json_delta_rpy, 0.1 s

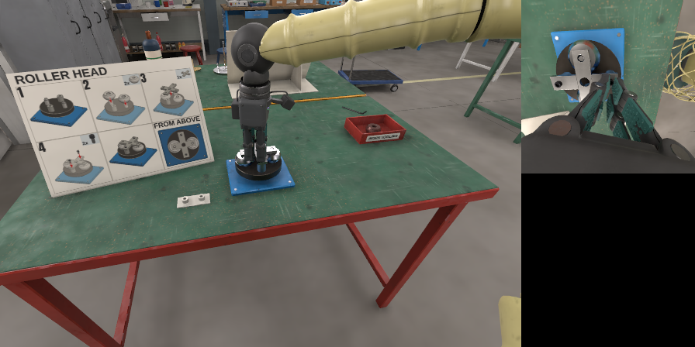R 625 -70 922, 0 0 -100, -96 27 1, 8. Camera 134 -13 1263, 76 -11 -64, -14 -99 0

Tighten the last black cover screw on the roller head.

{"arm": {"position": {"x": 2.8, "y": -2.0, "z": 0.0}, "rotation": {"roll": 0.2, "pitch": -0.2, "yaw": -12.7}, "grip": 0.00}}
